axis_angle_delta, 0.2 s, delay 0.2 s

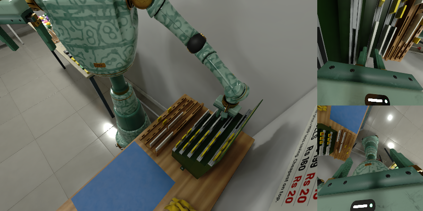R 342 -64 714, 0 0 -100, 0 -100 0, 110. L 323 631 283, 0 0 -100, -67 -74 0, 20. Base. Camera 728 337 959, -57 -4 -82, -3 100 -3

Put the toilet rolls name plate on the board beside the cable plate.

right position: 0.0 0.0 0.0
left position: -0.6 -3.1 2.6; rotation: -0.87 0.50 -0.04 0.1
base: 0.0 0.0 0.0
